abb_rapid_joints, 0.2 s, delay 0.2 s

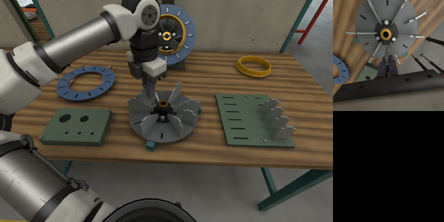R joints -51 106 68 115 67 102 -8, 636 -69 166, 0 0 -100, -87 -49 0, 5. Torso joints 549. Base. Camera 247 -21 500, 66 -18 -73, -26 -97 0
MoveAbsJ [-50.9,105.5,68.2,114.7,66.6,102.3,-8.5], vmax, fine, tool0;
g_MoveTo 4.7;
Set_torso [549.4];
Set_base [0.0,0.0,0.0];

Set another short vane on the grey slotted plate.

MoveAbsJ [-58.9,104.6,69.7,116.8,67.7,100.5,13.9], vmax, fine, tool0;
g_MoveTo 0.0;
